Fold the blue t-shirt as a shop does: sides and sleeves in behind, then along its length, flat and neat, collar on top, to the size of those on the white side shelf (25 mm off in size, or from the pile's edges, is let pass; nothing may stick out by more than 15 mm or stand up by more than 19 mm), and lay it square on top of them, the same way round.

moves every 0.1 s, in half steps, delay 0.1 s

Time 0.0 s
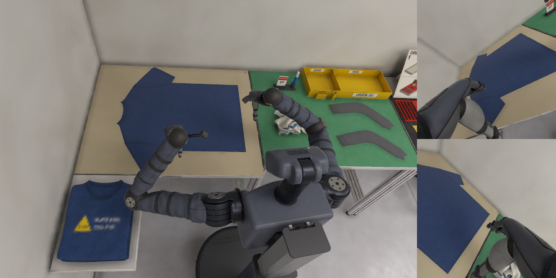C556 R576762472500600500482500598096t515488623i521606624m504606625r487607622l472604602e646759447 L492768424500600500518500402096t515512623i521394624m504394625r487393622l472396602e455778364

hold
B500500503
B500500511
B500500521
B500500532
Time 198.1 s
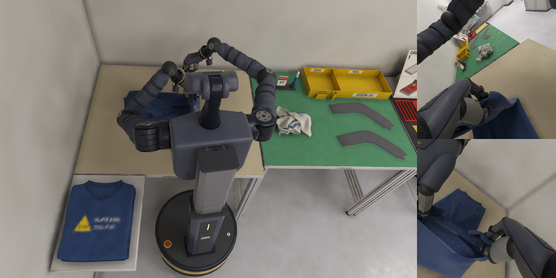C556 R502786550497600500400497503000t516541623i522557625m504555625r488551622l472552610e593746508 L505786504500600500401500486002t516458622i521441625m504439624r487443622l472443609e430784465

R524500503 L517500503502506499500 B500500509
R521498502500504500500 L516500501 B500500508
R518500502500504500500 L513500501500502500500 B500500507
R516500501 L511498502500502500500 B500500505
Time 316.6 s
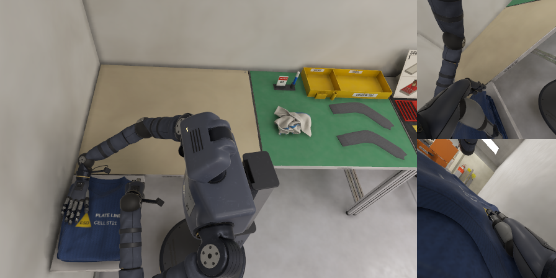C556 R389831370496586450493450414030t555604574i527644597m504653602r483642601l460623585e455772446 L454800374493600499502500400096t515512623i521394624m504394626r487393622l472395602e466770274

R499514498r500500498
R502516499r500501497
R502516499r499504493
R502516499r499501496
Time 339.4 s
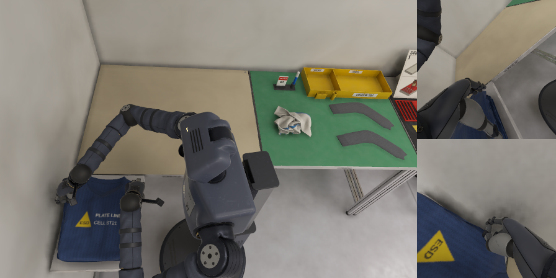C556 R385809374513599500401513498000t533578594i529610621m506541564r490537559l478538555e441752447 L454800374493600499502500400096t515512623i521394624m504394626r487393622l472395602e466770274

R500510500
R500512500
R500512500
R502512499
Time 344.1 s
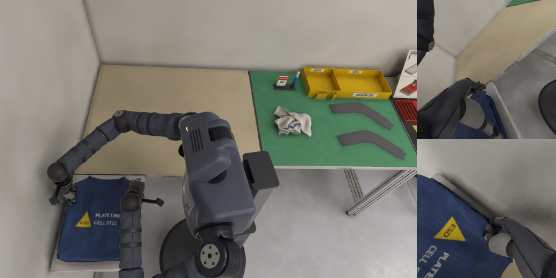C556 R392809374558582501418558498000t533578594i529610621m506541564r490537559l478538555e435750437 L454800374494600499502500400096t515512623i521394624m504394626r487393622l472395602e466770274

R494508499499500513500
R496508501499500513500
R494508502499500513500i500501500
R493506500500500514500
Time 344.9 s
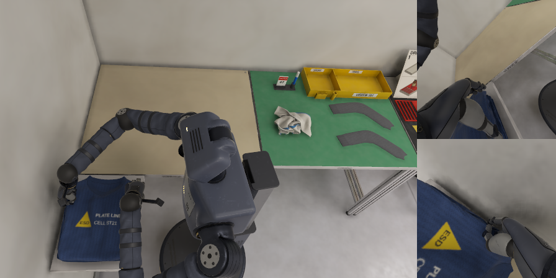C556 R388811374539592501408539497000t533578594i529610622m506541564r490537559l478538555e438752441 L454800374494600499502500400096t515512623i521394624m504394626r487393622l472395602e466770274

R497496502499500520500
R498492504499500513500
R501486504499500506500
R500480507499500503500
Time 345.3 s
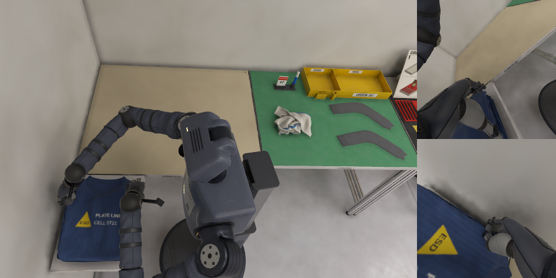C556 R387811374526597501403526497000t533578594i529610622m506541564r490537559l478538555e440752445 L454800374493600499502500400096t515512623i521394624m504394626r487393622l472395602e466770274

R501474509501500502500
R502470511501500502500
R502470511499500503500e500480514
R502472513
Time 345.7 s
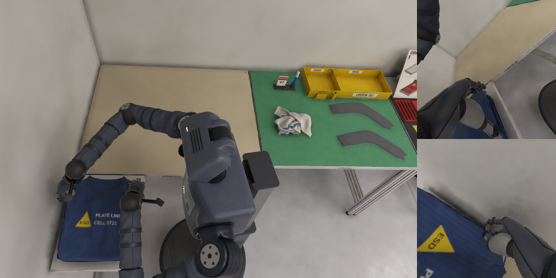C556 R387805376524597501403524497000t533578594i529610622m506541564r490537559l478538555e440750447 L454800374494600499502500400096t515512623i521394624m504394626r487393622l472395602e466770274

R503476515501500497500
R504480517
R505478518501500497500
R508480522
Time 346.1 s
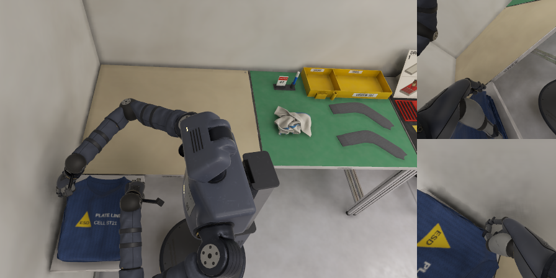C556 R387800380524597501403524497000t533578594i529610622m506541564r490537559l478538555e441746450 L454800374494600499502500400096t515512623i521394624m504394626r487393622l472395602e466770274

R508482522501500497500
R509482520499500496500
R509484520
R506488520501500497500
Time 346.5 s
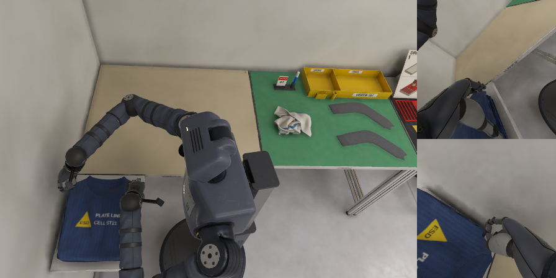C556 R389796384526597501404526497000t533578594i529610622m506541564r490537559l478538555e443744454 L454800374494600499502500400096t515512623i521394624m504394626r487393622l472395602e466770274

R506488515
R504492509
hold
hold
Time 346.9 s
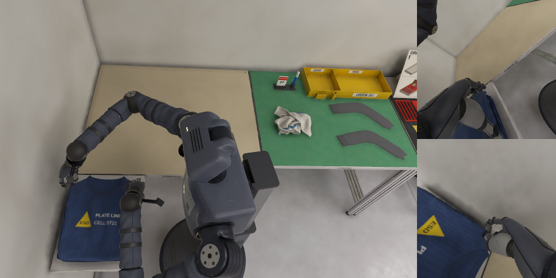C556 R390793388527596501404527497000t533578594i529610622m506541564r490537559l478538555e444743457 L454800374494600499502500400096t515512623i521394624m504394626r487393622l472395602e466770274

hold
R500504493
R500506486
R501508480499500503500
R502510479
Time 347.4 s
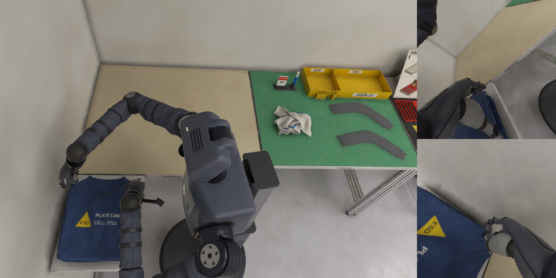C556 R390794386527596501404527497000t533578594i529610622m506541564r490537559l478538555e444743456 L454800374493600499502500400096t515512623i521394624m504394626r487393622l472395602e466770274

R505512475499500503500
R503512473501500504500
R501512473
R502512474499500503500
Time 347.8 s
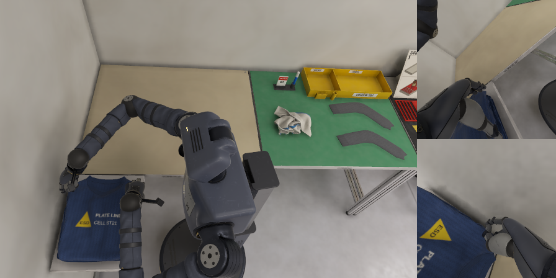C556 R391797381525597501403525497000t533578594i529610622m506541564r490537559l478538555e442745453 L454800374493600499502500400096t515512623i521394624m504394626r487393622l472395602e466770274

R502510474501500504500
R503510476501500504500
R504508481
R501506484499502503500
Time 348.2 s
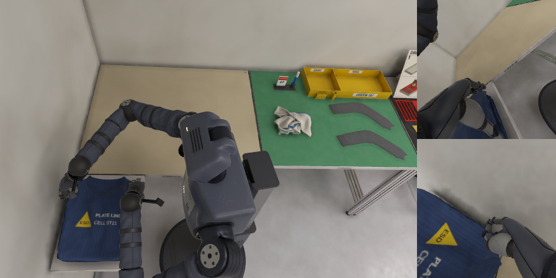C556 R391799375522597501403522497000t533578594i529610622m506541564r490537559l478538555e440748449 L454800374493600499502500400096t515512623i521394624m504394626r487393622l472395602e466770274

R500504490
hold
hold
hold
R502506499
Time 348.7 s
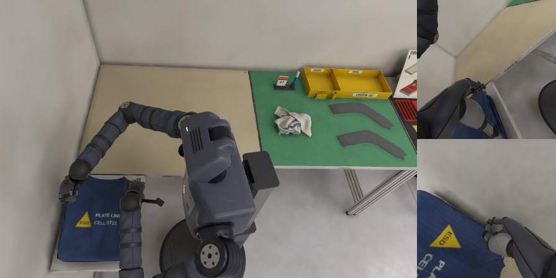C556 R391800373521598501402521498000t533578594i529610622m506541564r490537559l478538555e440749447 L454800374493600499502500400096t515512623i521394624m504394626r487393622l472395602e466770274

R503512498498498501500
R505516497499498503500
R507516495501500504500e501502502
R507520495
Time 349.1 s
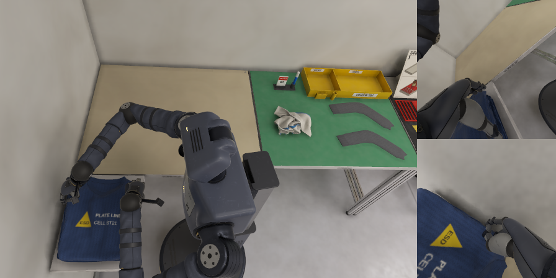C556 R392803373520598500402520497000t533578594i529610622m506541564r490537559l478538555e440750447 L454800374494600499502500400096t515512623i521394624m504394626r487393622l472395602e466770274

R504520499499500503500
R504522499499500503500
R504524499
R504522499
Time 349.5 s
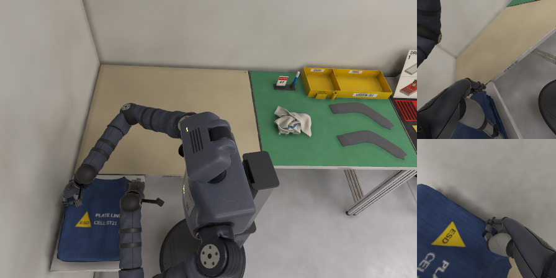C556 R393808372518598500402518497000t533578594i529610622m506541564r490537559l478538555e441751448 L454800374493600499502500400096t515512623i521394624m504394626r487393622l472395602e466770274

R503520501
R503518501
R502514499
hold
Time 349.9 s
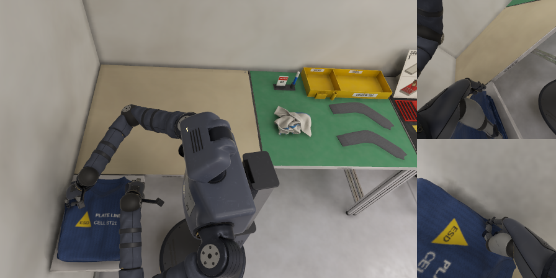C556 R394812372518598500402518497000t533578594i529610622m506541564r490537559l478538555e442753447 L454800374493600499502500400096t515512623i521394624m504394626r487393622l472395602e466770274

R500502500
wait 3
R500502500i499499499
hold
R502502499
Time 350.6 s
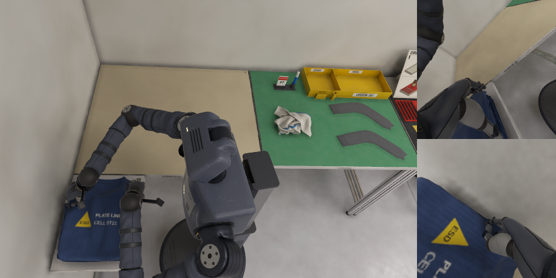C556 R394813372518598500402518497000t533578594i529610622m506541564r490537559l478538555e442754447 L454800374493600499502500400096t515512623i521394624m504394626r487393622l472395602e466770274

R500502500
R500504500
Ri500500501
hold
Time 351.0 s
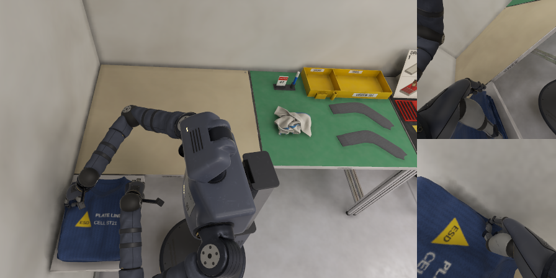C556 R394813372518598500402518497000t533578594i528609621m506541564r490537559l478538555e442754447 L454800374493600499502500400096t515512623i521394624m504394626r487393622l472395602e466770274

R501502502
R501504502i501500500
R500504500
hold
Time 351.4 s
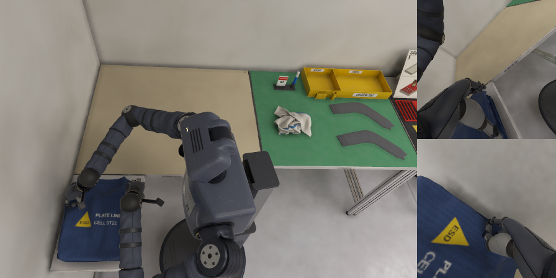C556 R394814372517598500402517497000t533578594i529610621m506541564r490537559l478538555e443754447 L454800374493600499502500400096t515512623i521394624m504394626r487393622l472395602e466770274

hold
R502502499
R502500499
R500492500
R500484500
R500480500i500500501
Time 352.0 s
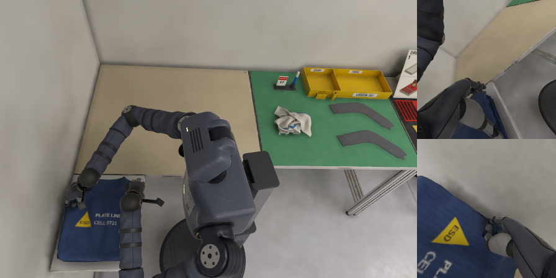C556 R394813372517598500402517497000t533578594i529610621m506541564r490537559l478538555e442754447 L454800374493600499502500400096t515512623i521394624m504394626r487393622l472395602e466770274

R499478498
R501478497i500499500
R501478494
R499478488
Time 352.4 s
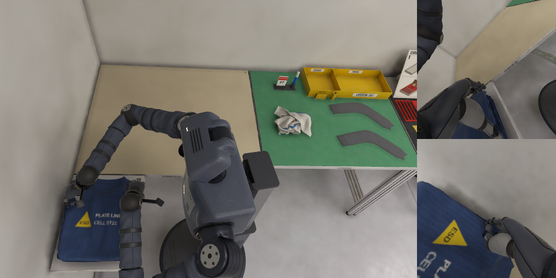C556 R394809372518598500402518497000t533578594i529610622m506541564r490537559l478538555e442753447 L454800374494600499502500400096t515512623i521394624m504394626r487393622l472395602e466770274

R499478481i500501500
R499482474
R500490468
R500500468
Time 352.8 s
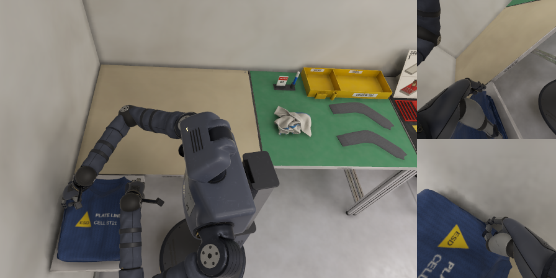C556 R394804368518598500402518497000t533578594i529610621m506541564r490537559l478538555e440752444 L454800374493600499502500400096t515512623i521394624m504394626r487393622l472395602e466770274

R500506471
R499512474
R501516480
R502518489
